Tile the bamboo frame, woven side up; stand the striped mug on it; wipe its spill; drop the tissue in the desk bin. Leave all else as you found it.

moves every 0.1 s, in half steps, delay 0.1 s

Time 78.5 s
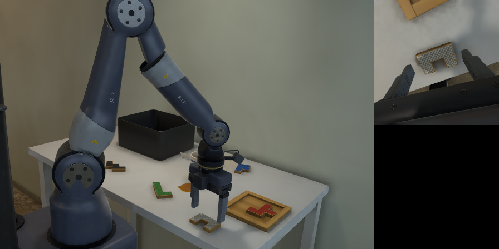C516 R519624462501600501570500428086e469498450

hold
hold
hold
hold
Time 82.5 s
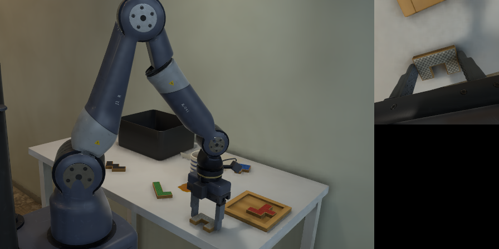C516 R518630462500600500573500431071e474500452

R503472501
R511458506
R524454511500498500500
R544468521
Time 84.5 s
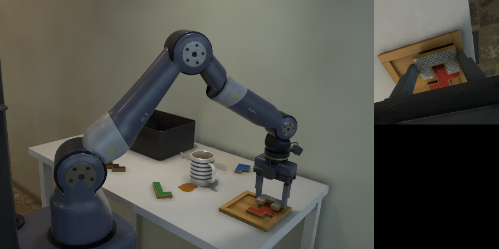C516 R567625485500600500576500435071e500518463

hold
hold
hold
R497498497
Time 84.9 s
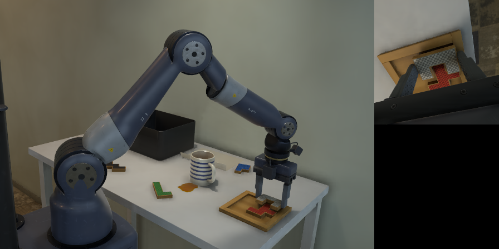C516 R566625485500600500576500435071e500518463

hold
hold
hold
R498500501
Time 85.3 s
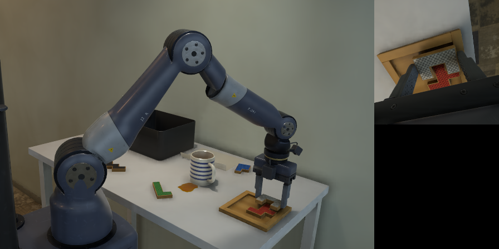C516 R566625485500600500576500435071e500518463

R498502501
R498502501
R498502501
hold
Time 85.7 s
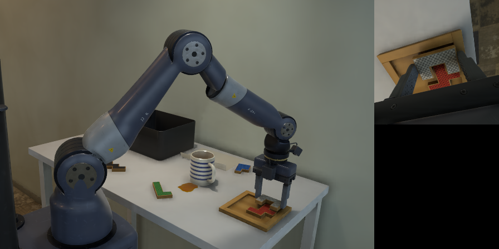C516 R566626485500600500576500435071e500518463

R500500500
hold
hold
hold
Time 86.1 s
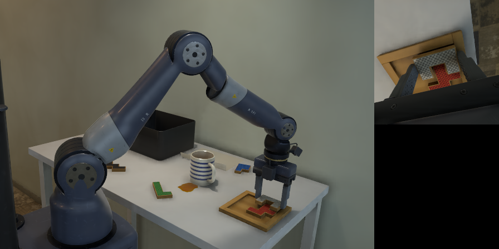C516 R566626485500600500576500435071e500518463

R499500498500498500500
R499502498
hold
R497502499
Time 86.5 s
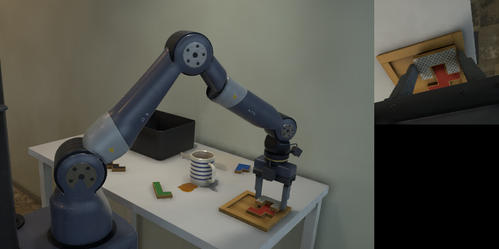C516 R566626485500600500577500436071e501518463

R498502501
R498502501
R499502498
R499502498
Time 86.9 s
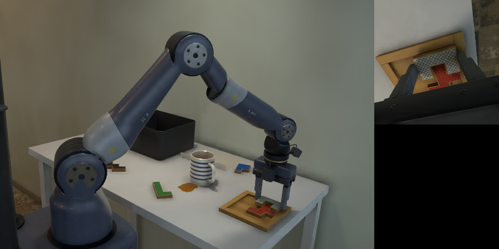C516 R566627485500600500577500436071e501519463

R499502498
R498502501
R497502499
R499502498
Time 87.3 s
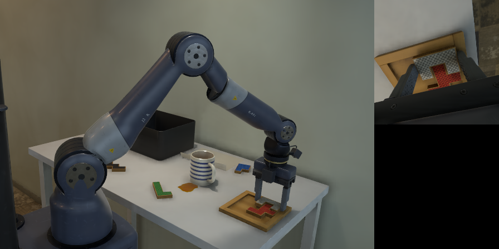C516 R566628485500600500577500436071e501519464

R499502498
hold
hold
R498502501
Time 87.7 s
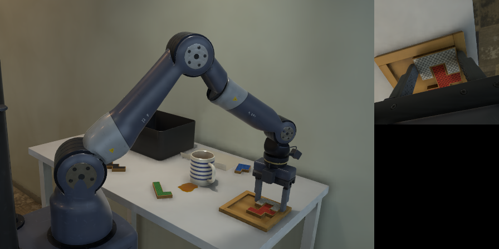C516 R566628485500600500577500436071e501519464

R500502500500500500515
hold
R497502499
R497502499
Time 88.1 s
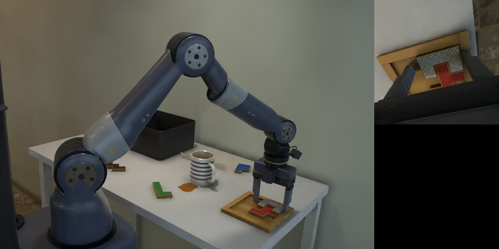C516 R567628485501600500577500436086e502519464

hold
hold
R497490499
R497478499
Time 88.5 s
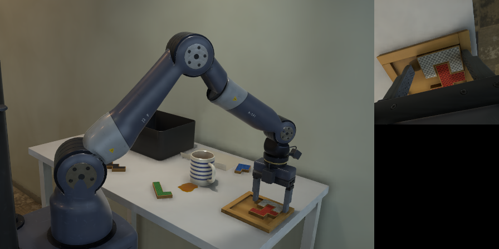C516 R566628485501600500577500436086e501519464

R499460503
R498450512500502500500
R494454533500510500500
R491466551500520500500
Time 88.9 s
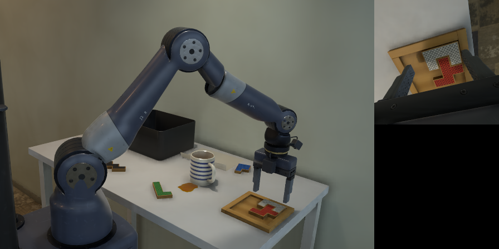C516 R566620487501600500576500435086e499517463

R487484562500526500500
R487496566500532500500
R487500566500534500500
R487500566500534500500
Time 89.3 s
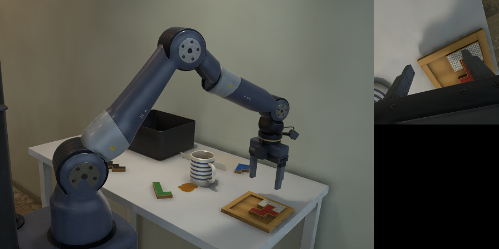C516 R564617501500600500560499420086e497517469

R485500567502534499500
R487502566502534499500
R489500566502534499500
R488502568501534502500
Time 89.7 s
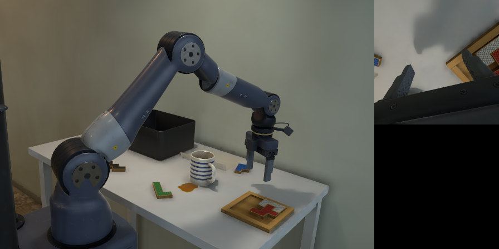C516 R561617516501600500538500407086e496520476

R488500568501534502500
R488500568500536500500
R488500568502534499500
R490502567502534499500
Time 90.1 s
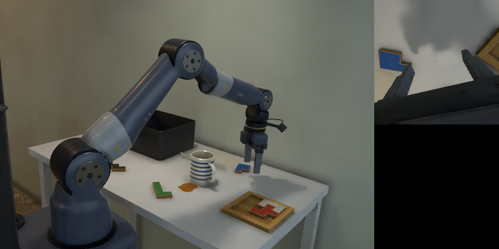C516 R559618531500600499512499401086e497525484

R488504568500534500500
R487508566500534500500
R487514557502534499500
R488520549502534499500
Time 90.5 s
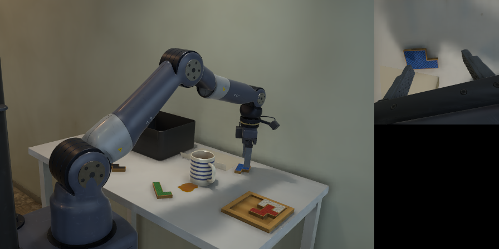C516 R557619546500600499486500401086e497531492

R491520534500528500500
R494516522500522500500
R496508510502514499500
hold
